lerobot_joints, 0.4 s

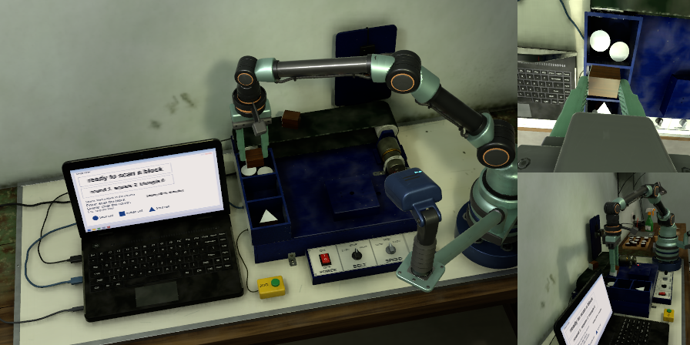R joints -25 44 56 80 71, 486 230 132, 0 0 -100, -71 -70 0, 37. Camera -322 1237 1482, 42 -53 -74, -82 -58 -5
{"j1.pos": -25.3, "j2.pos": 43.7, "j3.pos": 56.4, "j4.pos": 79.8, "j5.pos": 70.7, "grip.pos": 46}

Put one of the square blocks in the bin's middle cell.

{"j1.pos": -27.0, "j2.pos": 41.3, "j3.pos": 66.2, "j4.pos": 72.7, "j5.pos": 72.4, "grip.pos": 1}
